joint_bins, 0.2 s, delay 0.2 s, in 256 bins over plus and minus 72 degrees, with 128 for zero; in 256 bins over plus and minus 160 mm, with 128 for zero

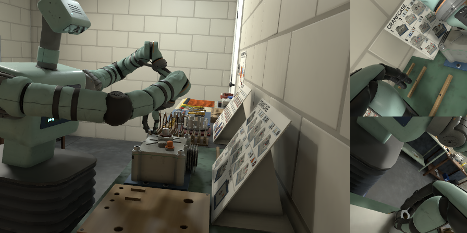R joints 98 1 -55 61 152 -121 -37, 366 171 982, 0 0 -100, -95 32 0, 14, tips 13 26 105, 18 53 106, 4 52 105. L joints -32 93 71 129 125 -90 54, 365 361 1093, 0 0 -100, -98 19 -1, 66, tips 13 0 105, 20 -79 106, 5 -78 105. Torso joints 202. Camera 741 -872 1241, -26 95 -18, 96 28 6

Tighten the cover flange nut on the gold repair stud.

121 138 128 153 98 157 161 0 129 136 125 128 124 127 128 129 127 128 128 128 128 128 128 128 210 128 128 128 128 128 128 128 128 128 128
